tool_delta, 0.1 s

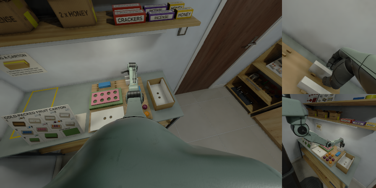R -119 781 747, 0 100 0, -22 0 98, 38, tips 20 27 149, 27 85 150, 5 85 150, -16 86 145. Base. Head -12 57. Camera 871, 0 84 54, 100 0 0

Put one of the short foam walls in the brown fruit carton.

R500500502500500500500t500500500i500500500m500501500 B500500500 E499500
